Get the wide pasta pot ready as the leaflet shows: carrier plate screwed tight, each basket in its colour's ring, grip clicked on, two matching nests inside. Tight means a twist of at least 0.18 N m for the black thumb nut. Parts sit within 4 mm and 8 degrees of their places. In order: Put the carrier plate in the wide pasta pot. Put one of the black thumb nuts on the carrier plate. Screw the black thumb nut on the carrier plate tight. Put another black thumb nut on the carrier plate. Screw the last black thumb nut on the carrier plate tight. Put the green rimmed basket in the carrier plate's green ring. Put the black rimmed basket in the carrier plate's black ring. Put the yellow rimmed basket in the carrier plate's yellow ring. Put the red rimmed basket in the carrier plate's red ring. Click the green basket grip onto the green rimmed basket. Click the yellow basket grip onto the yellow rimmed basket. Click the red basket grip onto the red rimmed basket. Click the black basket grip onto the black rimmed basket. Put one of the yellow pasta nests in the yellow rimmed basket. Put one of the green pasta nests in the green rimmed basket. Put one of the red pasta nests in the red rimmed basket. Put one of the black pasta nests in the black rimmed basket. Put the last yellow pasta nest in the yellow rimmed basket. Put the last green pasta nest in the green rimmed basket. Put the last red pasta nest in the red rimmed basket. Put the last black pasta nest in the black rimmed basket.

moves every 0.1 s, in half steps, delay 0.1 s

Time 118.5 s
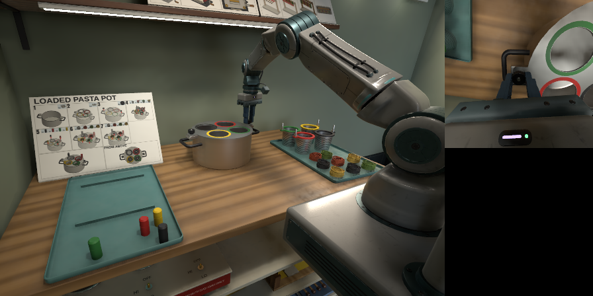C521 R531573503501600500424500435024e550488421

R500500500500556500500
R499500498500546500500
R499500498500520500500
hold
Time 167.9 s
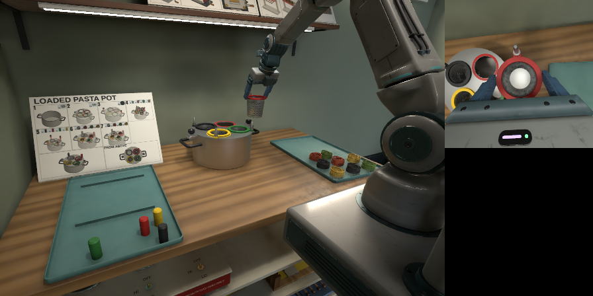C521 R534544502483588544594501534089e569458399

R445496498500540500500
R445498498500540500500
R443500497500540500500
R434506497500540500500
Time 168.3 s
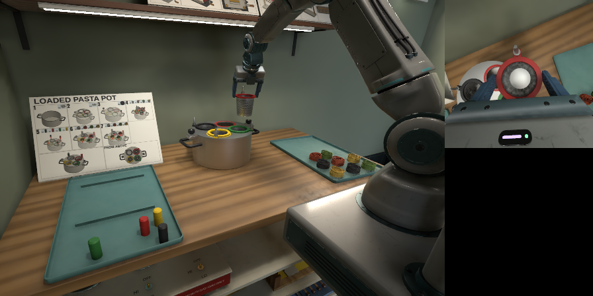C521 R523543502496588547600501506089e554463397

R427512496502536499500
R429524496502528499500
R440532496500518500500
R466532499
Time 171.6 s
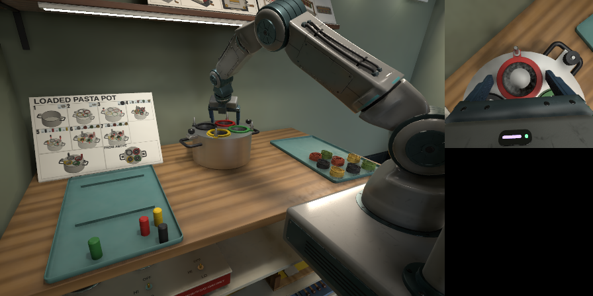C521 R505573501509588546598501480100e534484401

hold
R499490498
R497472495
R488456475500496500483
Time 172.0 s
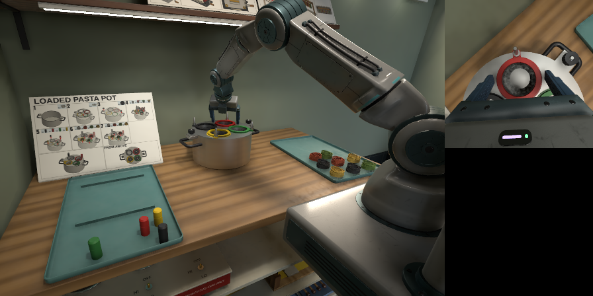C521 R505570501509588546598501480100e535482400

R474452442498492501500
R457460412496486500474
R451472399494480501500
R451482399493474499479
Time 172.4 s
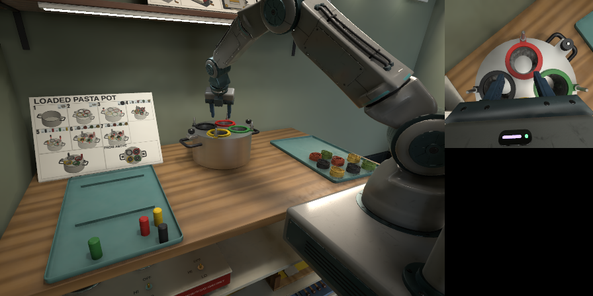C521 R498562485504589545599501490057e536473389

R452488401491468500500
R452492401490464498500
R454496405488462499500
R455500406488462499500
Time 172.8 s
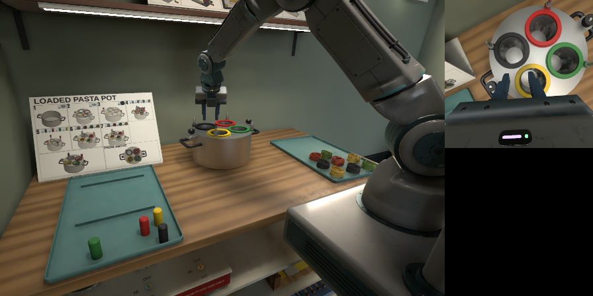C521 R488560464494592539599500515036e541465381

R456502404490462498500
R455502402490462498500
R453504403489462496500e506488475
R454504405491462495500e500492478
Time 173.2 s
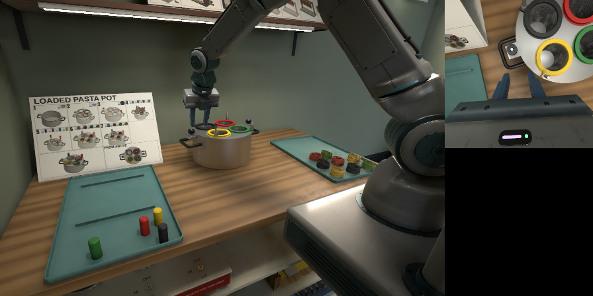C521 R478561444486594530591501541036e544461376

R455508402490462494500
R457506403490464494500
R458506405491464495500
R456508404493462495500
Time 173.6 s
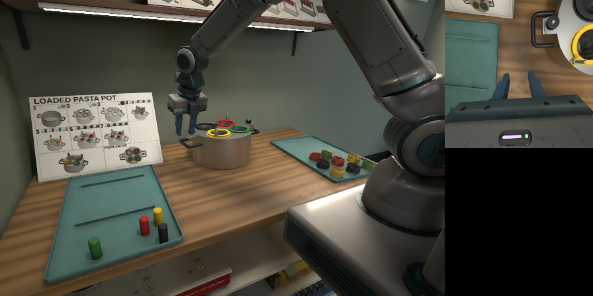C521 R469562424483597520577500564036e543460373

R456510404492462493500
R456512406492462493500
R456512406494462492500
R458514405494462492500
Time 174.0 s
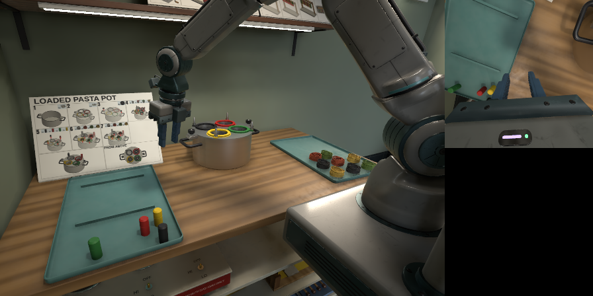C521 R460565404485598511557500582036e540462370

R458516405494462492500
R461518406496462491500
R461520406496462491500
R460520404496462491500
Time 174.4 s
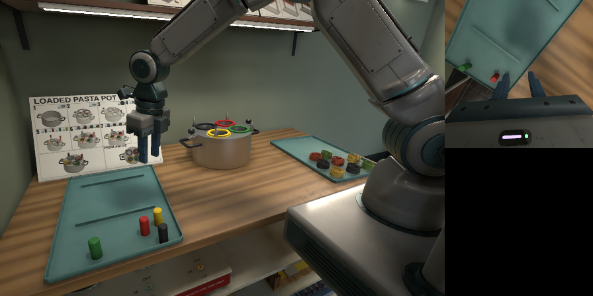C521 R452568384489599504532500595036e533467367

R459524406497462490500
R461526406497464490500
R461530406500464491500
R459534406499468494500
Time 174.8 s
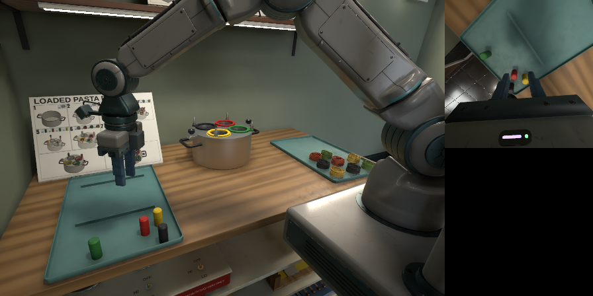C521 R443573364496600500506500600036e525475361

R457540407499474494500
R463544418500482496500
R470550434501488497500
R483544460
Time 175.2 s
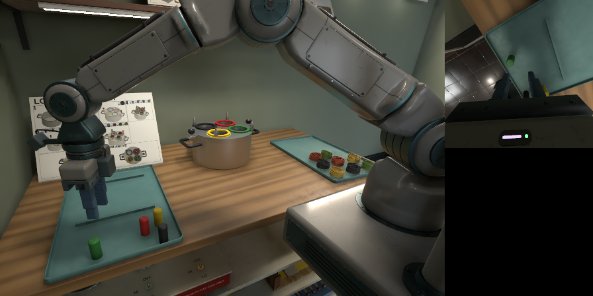C521 R436583347500600500491500600036e516487354

R491534482
R496520495
hold
R502502499
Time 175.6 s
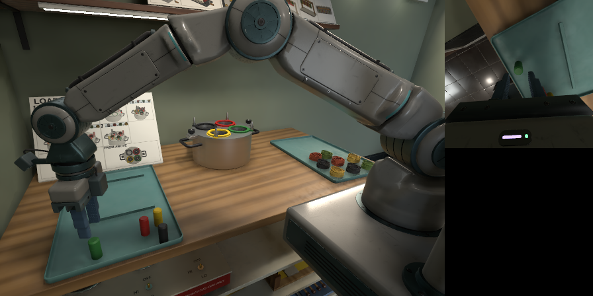C521 R434588345500600500491500600036e514491353

hold
hold
R501512502
R500526500
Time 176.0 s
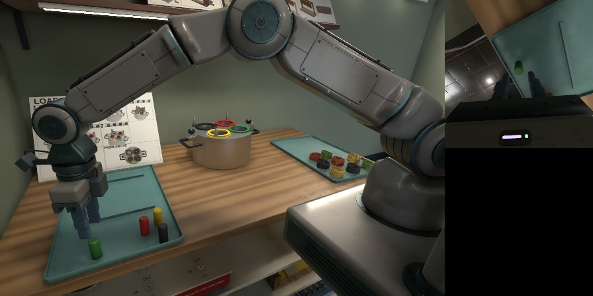C521 R435588345499600500491500600036e514491353

R502540499
R502542499
R503538501
R501530502
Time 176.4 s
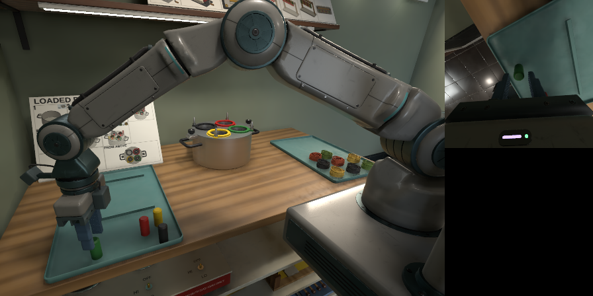C521 R435597345500600500491500600036e512495353

R500520500
R500514500
R500508500
hold
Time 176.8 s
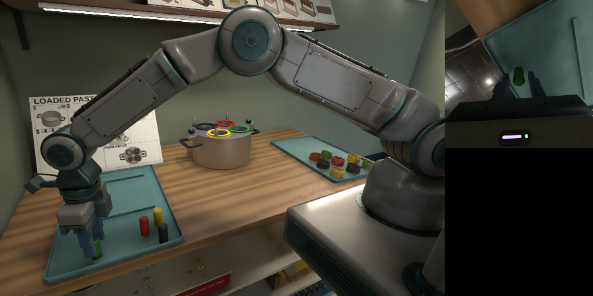C521 R435600345500600500491500600036e511497353

hold
hold
R500500500500498500464
hold
hold
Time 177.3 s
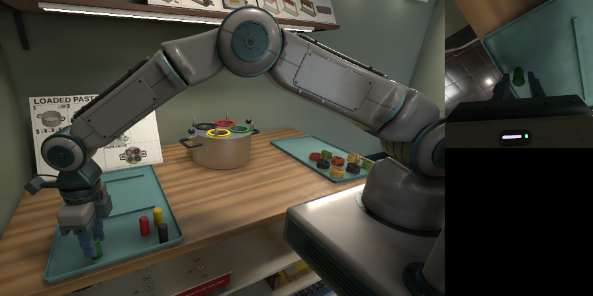C521 R435600345500600500490500600020e511497353

hold
R503488501
R504470503
R515448517500502500500
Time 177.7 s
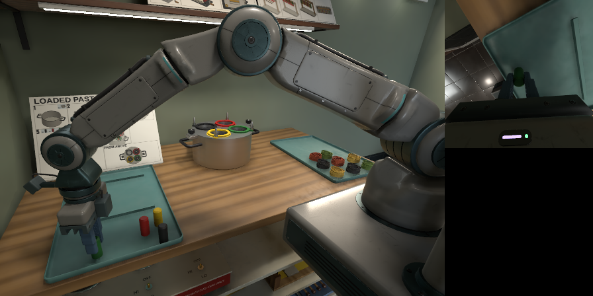C521 R435598345500600500490500599020e512495353

R533434540500506500500
R549430565500510500500
R558436579499514498500
R560444582499518498500
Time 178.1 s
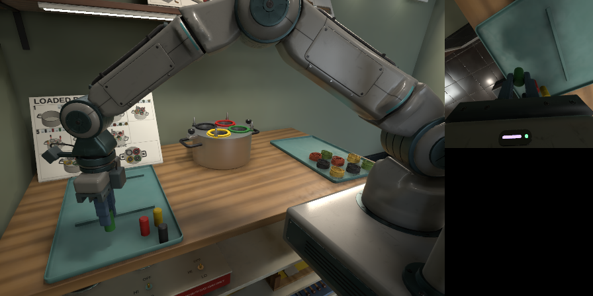C521 R444584357499600500497500600020e520481359

R561450584499522498500
R563454585500526500500
R562456583500526500500e551450522
R562458586499526498500
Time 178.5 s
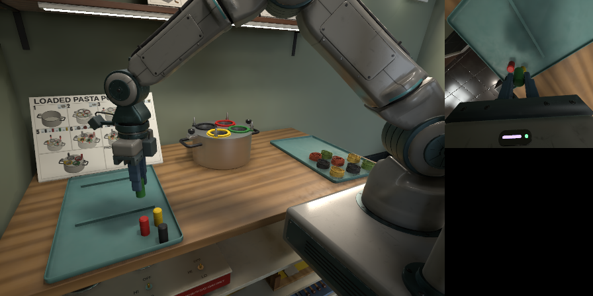C521 R456575374499600500514500599020e531469366

R562460588499528498500
R564462591502528499500
R567464588502528499500
R566464586500528500500
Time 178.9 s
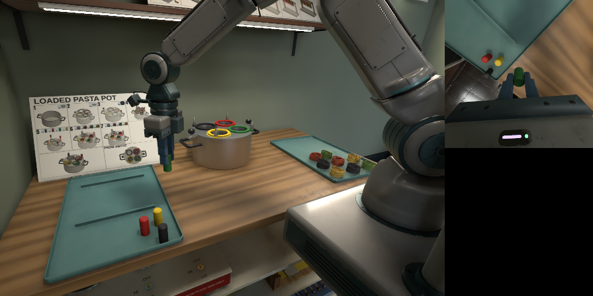C521 R469567392499600500533500594020e541461371

R565468588499528498500
R566468590499528498500
R565470588500526500500
R565470588500526500500
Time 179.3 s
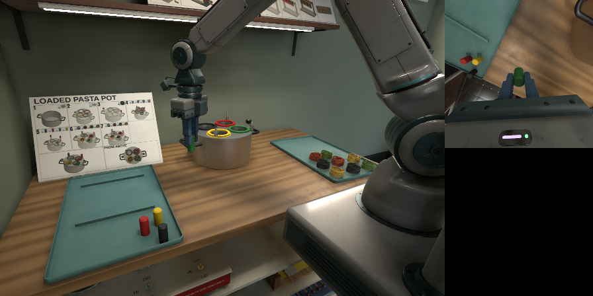C521 R483560411499600500551500586020e550456375

R568470589500528500500
R568472589500528500500
R568474589502528499500
R568476589502528499500
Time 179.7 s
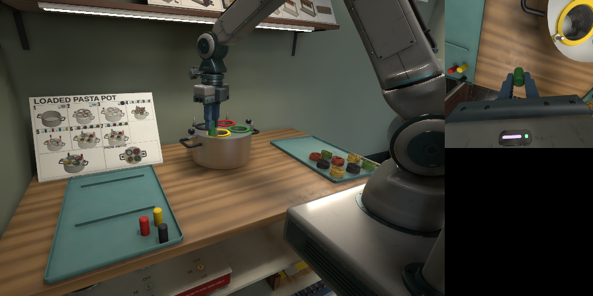C521 R497554429499600500567500574020e557454380

R566476590500528500500
R566478590500526500500
R569482591499526498500
R567486592500526500500
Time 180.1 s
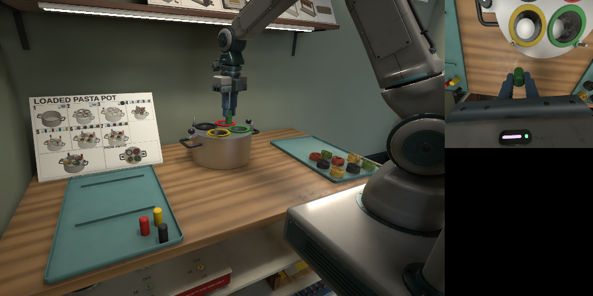C521 R511550448500600500580500559020e561454386

R567490592500526500500
R569496591502522499500
R569502591502516499500e501520544
R559514580500512500500
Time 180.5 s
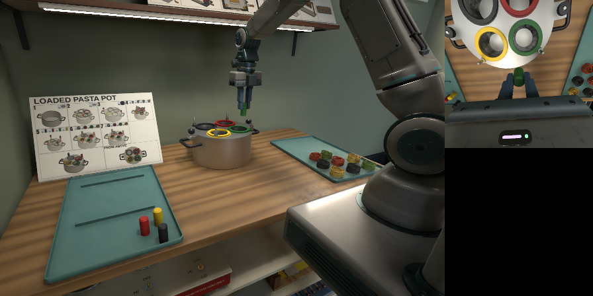C521 R525549467500600500589500546020e563457395

R546528562
R529534542
R513532518
R502520504
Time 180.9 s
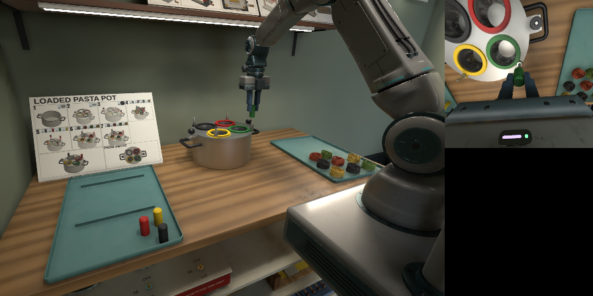C521 R532555477500600500590500543020e562462402

R499510498
hold
hold
hold
R500502500
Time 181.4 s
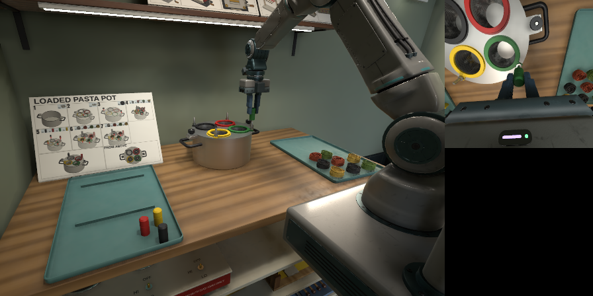C521 R532556477500600500590500544020e562462402

R502506499
R502508499500502500500
R502508499
R502508499
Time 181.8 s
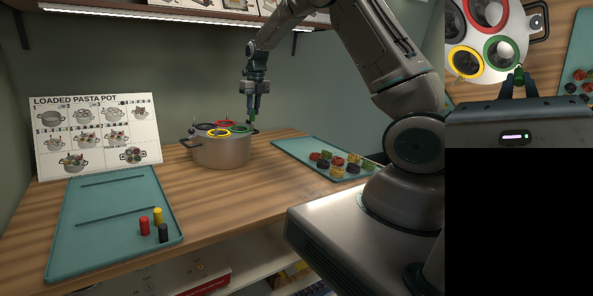C521 R532557477500600500590500543020e562462402

R502510499
R500508500
R500506500
hold
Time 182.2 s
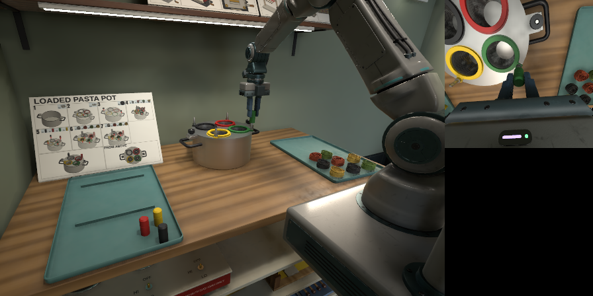C521 R532559477500600500590500543020e562462403

hold
R500500500
hold
R500502500
R500510500
R500520500
R500522500
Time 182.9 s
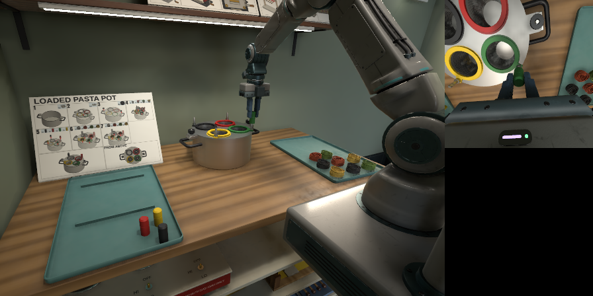C521 R532561476500600500590500543020e561463403

R500520500
R500514500
R500512500
R500508500
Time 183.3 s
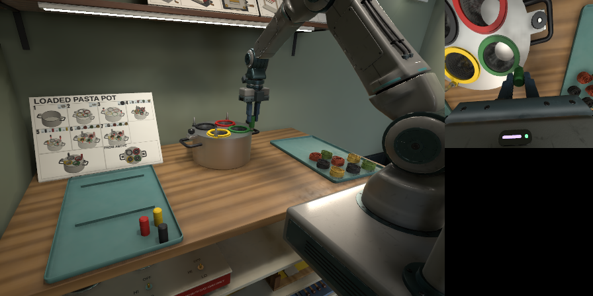C521 R532564477500600500590500543020e561464404

R500510500
hold
R500508500
R500504500
R500498500
